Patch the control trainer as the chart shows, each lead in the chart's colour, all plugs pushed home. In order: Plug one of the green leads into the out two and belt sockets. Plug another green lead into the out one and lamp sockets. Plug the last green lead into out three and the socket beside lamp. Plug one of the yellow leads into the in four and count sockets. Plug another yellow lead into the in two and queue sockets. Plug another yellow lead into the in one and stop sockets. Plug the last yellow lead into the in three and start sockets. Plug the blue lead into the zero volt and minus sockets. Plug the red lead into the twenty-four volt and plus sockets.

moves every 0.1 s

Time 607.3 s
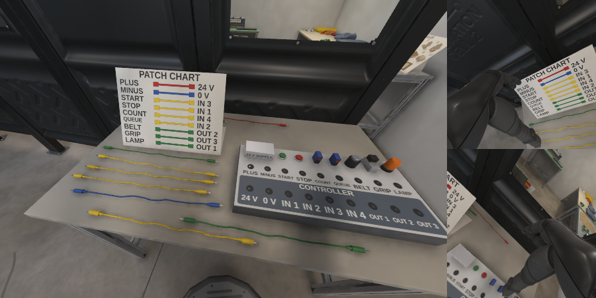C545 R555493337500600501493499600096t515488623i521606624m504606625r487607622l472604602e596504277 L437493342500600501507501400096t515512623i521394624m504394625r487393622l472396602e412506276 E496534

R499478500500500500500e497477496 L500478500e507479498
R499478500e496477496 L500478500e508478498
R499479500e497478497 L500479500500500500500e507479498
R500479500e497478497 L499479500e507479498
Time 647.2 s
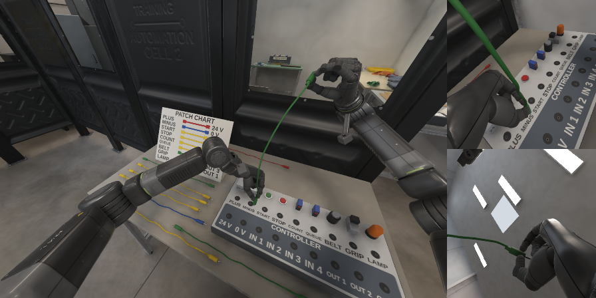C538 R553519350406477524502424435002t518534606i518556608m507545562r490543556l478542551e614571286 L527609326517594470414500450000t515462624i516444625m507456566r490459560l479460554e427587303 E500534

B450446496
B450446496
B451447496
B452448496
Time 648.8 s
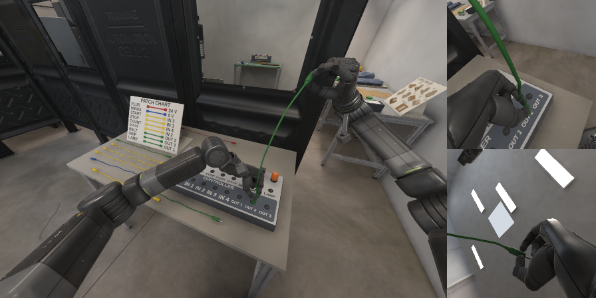C537 R552519350406477525502424435002t518534606i518556608m507545562r490543556l478542551e612571287 L526609327517594470414500450000t515462624i516444625m507456566r490459560l479460554e426587303 E500534

hold
hold
hold
hold
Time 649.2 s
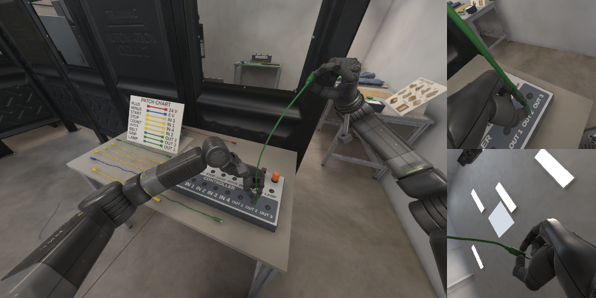C537 R553519350406476524502424435002t518534606i518556608m507545562r490543556l478542551e613571287 L526609327517594470414500450000t515462624i516444625m507456566r490459560l479460554e427587303 E500534

hold
hold
L499499499
R502499500500501500500 L500499501
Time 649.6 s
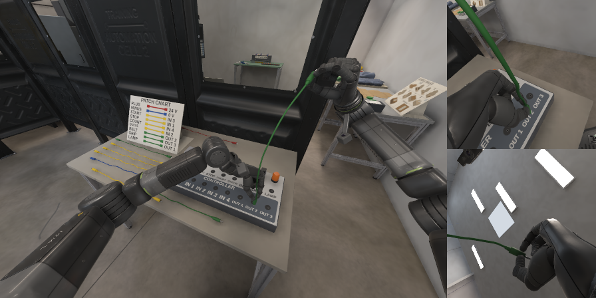C538 R552519350406477524502424435002t518534606i518556608m507545562r490543556l478542551e613571287 L526609327517594470414500450000t515462624i516444625m507456566r490459560l479460554e427587303 E500534

R513501505501504499500 L503499509
R523506511502508499500 L505501518
R526511515502511498500 L507507523500499499500
R521518514502511498500 L506514522
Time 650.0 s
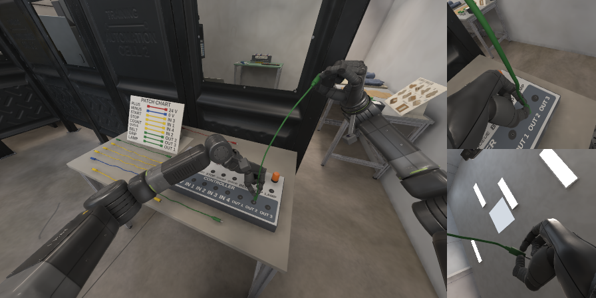C537 R560521354408477532495425434002t518534606i518556608m507545562r490543556l478542551e614571286 L528610333518594470414500449000t515462624i516444625m507456566r490459560l479460554e430586304 E500534

R512525506502510498500 L504517513r499499500
R506528498502508499500 L501516505501499500500t501494498i501506498r499499499l500499499
R502520495501505499500t500506497i502492495 L499510500t501495499i501505499
Lt501496499i501504499
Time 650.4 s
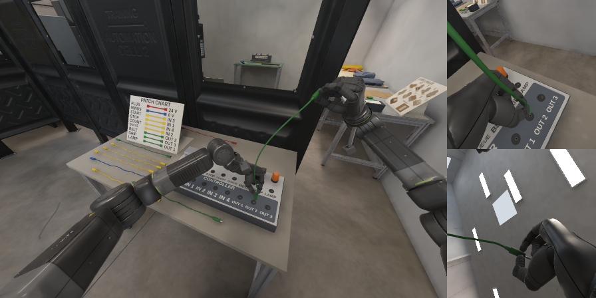C538 R564530356412478541487426433002t518534606i518556608m507545562r490543556l478542551e617574281 L530616336518594470414500449000t515462624i516444625m507456566r490459559l479459553e432589303 E500534

hold
Lt501495499l500500501
Lr500500501
hold
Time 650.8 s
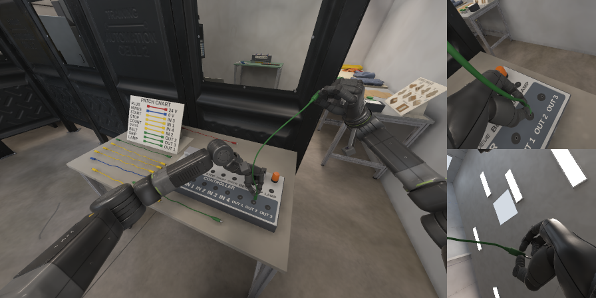C538 R564532356412478542486427434002t517534607i519556608m507545562r490543556l478542551e617575281 L529617336518594471414500448000t515462624i517444625m507456566r490459559l478459554e432589303 E500534

hold
hold
L499501500499500500500
L498503501497501500500
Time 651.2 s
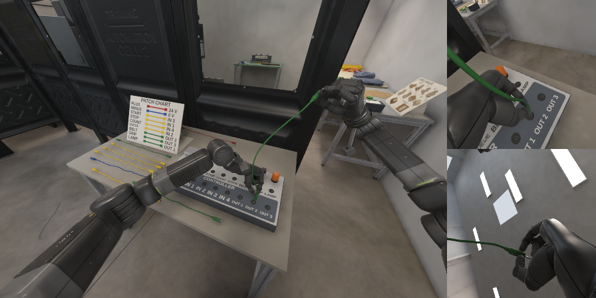C538 R564531356412478542487427433002t517534607i519556608m507545562r490543556l478542551e617574281 L529617337518594470414500448000t515462624i517444625m507456566r490459560l478459554e432589303 E500534

L498505501
L499505499
L499505499
L499505499
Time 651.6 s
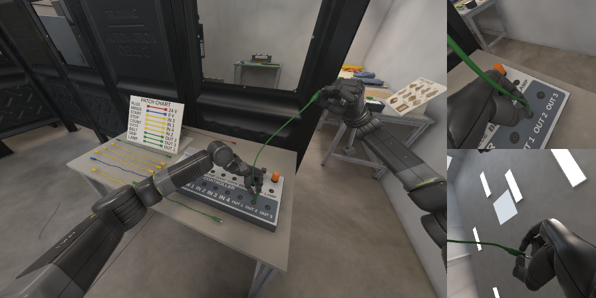C538 R564531356412478542487427434002t517534607i519556608m507545562r490543556l478542551e617574281 L529619337518593468414499449000t515462624i517444625m507456566r490459560l478459554e433590303 E500534

L499505499
L499505499
L499504499
Lt500494498i500506498r500500499
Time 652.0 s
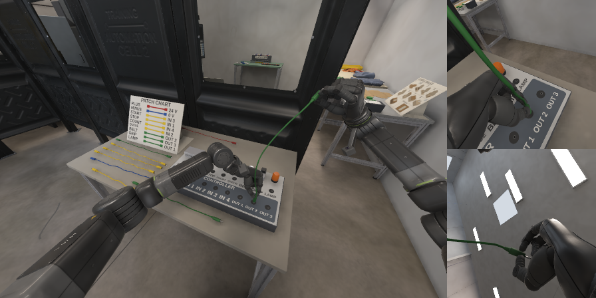C537 R564531356412478542486427433002t517534607i519556608m507545562r490543556l478542551e617574281 L529621337518593468414499449000t515462624i517444625m507456566r490459560l478459554e433591302 E500534

Lt500492498i500507498m500499499r500499499l501500499
Lt500491497i501508497m500499498r500499498l501500498
Lt501490497i502510497r500499498
Lt501489496i502511496m500500498r500499498l500499498
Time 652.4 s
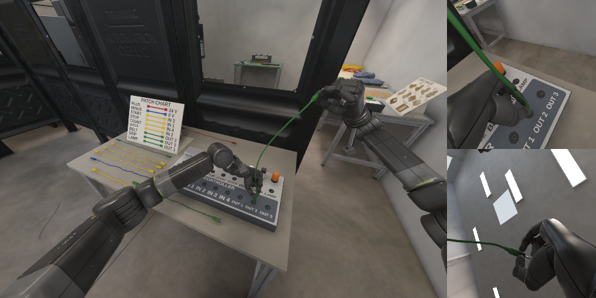C537 R564532356412478542487427433002t517534607i519556608m507545562r490543556l478542551e617575281 L529621337518593468414499449000t515461624i516445625m507455565r490458558l479459552e433591302 E500534

Lm500500498r500499498
Lt501487495i502513495
L498504499t501486495i502514495
L497507499
L497510499
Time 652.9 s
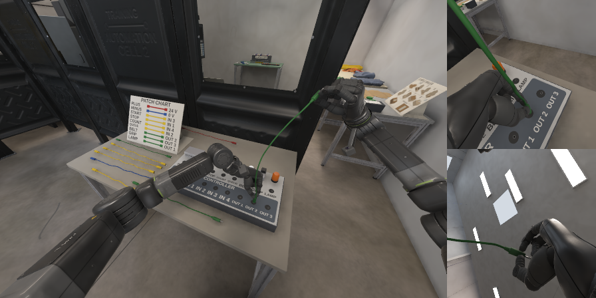C537 R564531356412478542487427433002t517534607i519556608m507545562r490543556l478542551e617575281 L529622337518593468414499449000t515461624i516445625m507455563r490457556l478458551e433591302 E500534

L497510498
L498512498
L498513498t501490497i502510496
L498513498t500493498i501507498m500500502r500501501l501501501
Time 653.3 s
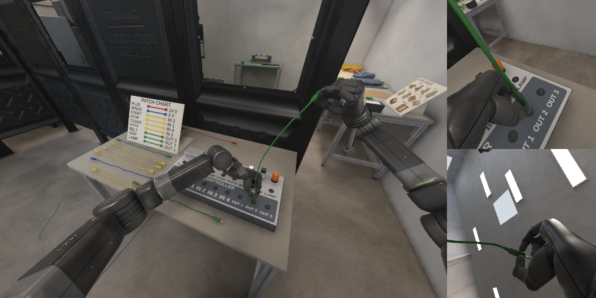C537 R564531356412478542486427433002t517534607i519556608m507545562r490543556l478542551e617575282 L529623337519593468414500449000t516461624i516445625m507455563r490457556l478458551e433593302 E500534

L498511498m500500503r500501502l501501502
hold
Lm500501503r500501503l500501502
hold
hold
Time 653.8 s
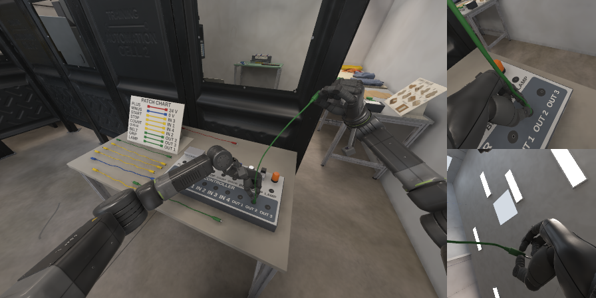C537 R564531356412478542487427433002t517534607i519556608m507545562r490543556l478542551e617575282 L529623338519593468414500449000t516462624i516446625m507456567r490459560l478460554e433593302 E500534

Rt501507497 L499505498500501502500i501506498m500500501l501500501
L500500499500503502500t499498499i500501499m500500502r500500502l500500502
L500499499500505501500t499505500i499493500m500499504r500499503l500500503
R498499499499500500500 L499497501500504500500t500509500i499489500m500499504r500500504l500500503
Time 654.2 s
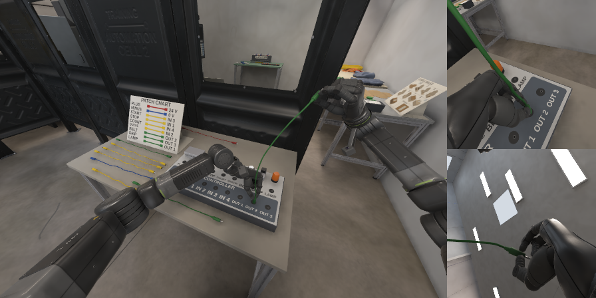C537 R564532356412478542487426434002t518534607i519556608m507545562r490543556l478542551e617575281 L529623337517593468412499452000t515464624i516445625m507456569r490459562l478460556e434592302 E500534

R494503500493498498500 L495486506500500500500t500509500i499488500r500500502
R489508502487496495500 L490471512500495500500t499507500i499493500m500500502r500500502l500500502
R485512504482495493500 L483457517503496499500t500503500r500500502
R484514506479494492500 L479451519507499498500e486474508
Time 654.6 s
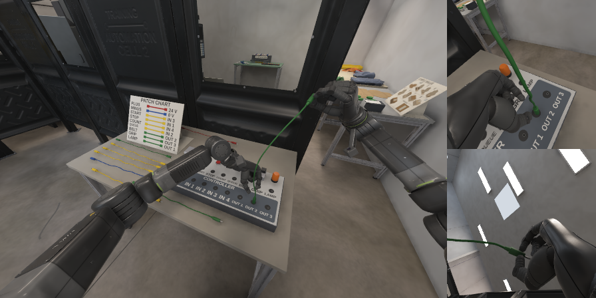C538 R561535357409489540485418444002t518534607i519556608m507545562r490543556l478542551e618574280 L526614341518593469414500450013t515473624i515434625m507456573r490459565l478460558e432587304 E500534

R483515506478494491500 L474450519514503496500m499501501r500501501l500501501
R483515506477494491500 L470450519519506495500
R483515505478495491500 L468451517524507493500m500501501
R483516505478495492500 L471451515526508493500m500500501l501500500
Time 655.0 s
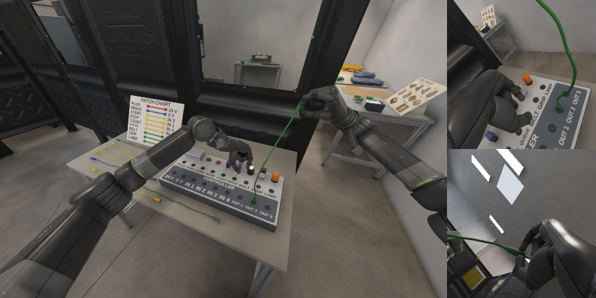C538 R555542360406511533478407469002t518534607i519556608m507545562r490543556l478542551e618571281 L516596350522597490411516457013t515473624i515434625m506456574r490460566l478461559e423580304 E500534

R483517504478494492500 L478450511527508492500l501500500
R482518504477494492500 L486450508527509492500
R482518504478494491500 L495451504527509492500
R481519503478494491500 L501451501528509492500
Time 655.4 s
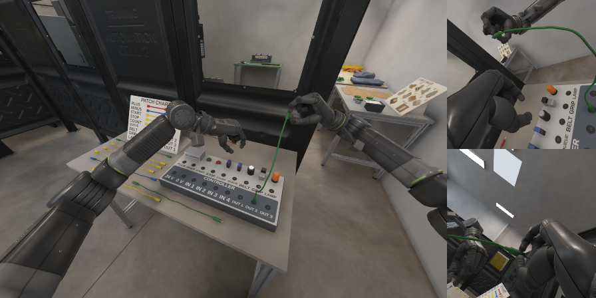C538 R549549361406527521471405492002t518534607i519556608m507545562r490543556l478542551e617568283 L510579355531593518410535474013t515473624i515434625m506456574r490460566l479461559e416577303 E500534

R481519503478494491500 L506453499528508492500e496494500
R480520502478495491500 L510457498528508492500
R480521502478495491500 L518471497526508493500
R480521501478494492500 L525490495522507494500
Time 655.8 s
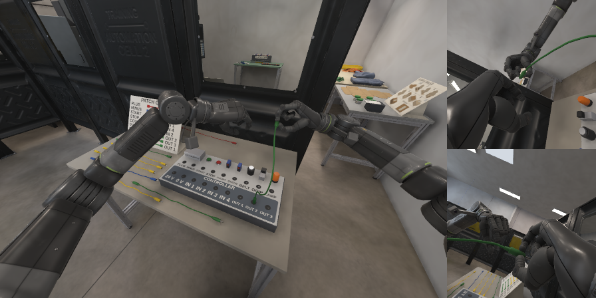C537 R541559362410543501458412520002t518534607i519556608m507545562r490543556l478542551e615566286 L515560356545575549413550503013t515473624i515434625m506456574r490460566l479461559e415576303 E500534

R479522501478494492500 L525509495514504495500
R479523500478494491500t501507496i500493496 L520518495507502497500
R478524499478494491500 L510515497
R478523499478494491500e484492515
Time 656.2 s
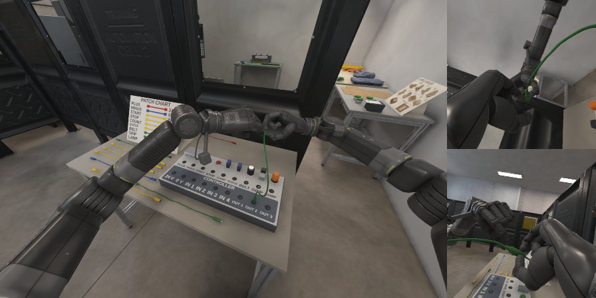C538 R535567362415550483448424538002t518534607i519556608m507545562r490543556l478542551e610564291 L523564355549566556415552513013t515473624i515434625m506456574r490460566l479461559e419582302 E500534

R481521499481495493500
R485516499485496494500
R491509499492498496500
R496503499497499498500
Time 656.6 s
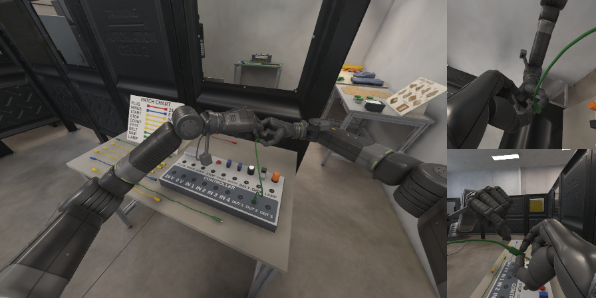C538 R529575361421551465439440551002t518534607i519556608m507545562r490543556l478542551e605562295 L524564355550566556416552513013t515473624i515434625m506456574r490460566l479461559e419582302 E500534

hold
hold
hold
L502505499498498502500t500499500
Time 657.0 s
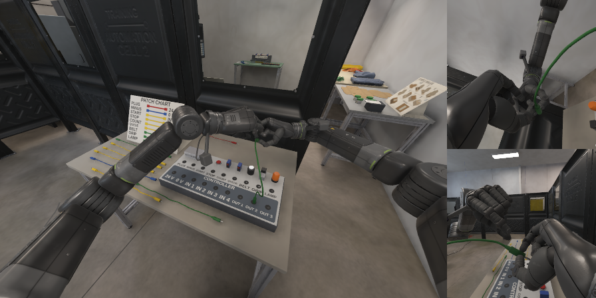C538 R528576361422551464438441551002t518534607i519556608m507545562r490543556l478542551e605562295 L524565355549567556415552513013t515473624i515434625m506456574r490460566l479461559e419582302 E500534

L505510499496496504500t500495499i501504499m500500499
L508513498496496504500t500498500i500502500m500501500
L507512497497497503500t500497499i500503499m500500499
L504508497t501493498i501506498m500500498r500500498l500500498
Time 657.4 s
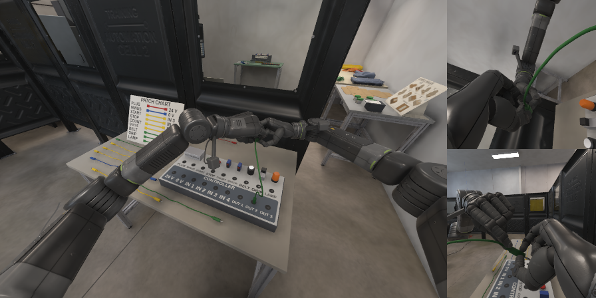C538 R528576361422551464438441551002t518534607i519556608m507545562r490543556l478542551e605562295 L526569354544571555413548507008t515470624i515436625m506457574r490460566l479461559e422582303 E500534

Lt500501500i500499500m500499500r500501500l500501500
Lt500496500i500503500m500500499r500500499l500500499
Lt500493499i501506499m500500497r500500497l500499498
Lt501489497i502511497r500500497l501499497
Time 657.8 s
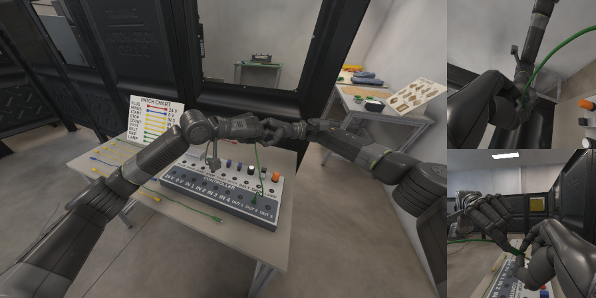C538 R528576361422551464438441551002t518534607i519556608m507545562r490543556l478542551e605562295 L527570354543572555413548506000t516463623i516442624m506456571r490460563l479460557e422583303 E500534

Lt499500501i499499501m500500502r500500502l500500502
Lt499505502i498494502l500501503
Lt499500500i499499500m500500503r500500502l500500502
Lt501492498i501507498m500500497r500500497l500500498
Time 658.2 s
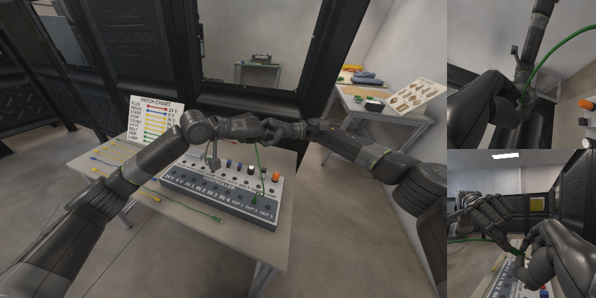C538 R528576361422551464438441551002t518534607i519556608m507545562r490543556l478542551e605562295 L527570354543572555413548506001t515464624i516440624m506457574r490460566l479461559e422583303 E500534

Lt501489497i502510497m500500497r500500497l501500497
Lt500501501i500499502m500500501r500500501l500500501
Lt500501500i500497501
Lt500496499i500503499m500500501r500499501l500500501
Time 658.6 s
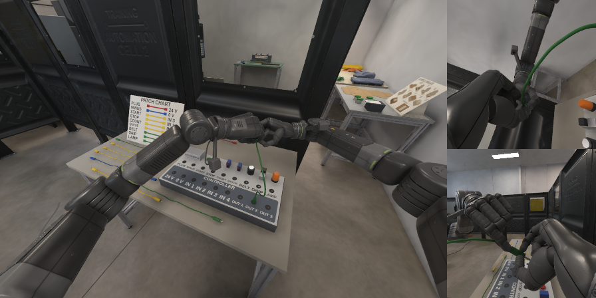C538 R528576361422551464438441551002t518534607i519556608m507545562r490543556l478542551e605562295 L527570354543572555413548506000t515463624i516442625m506457573r490460565l479461559e422583303 E500534

Lt501490497i501508497m500500497r500500497l501500497
Ll501500497
Lm500500497r500500497
Li501507498m500500497r500500497l500500498
Lm500500497l500500498
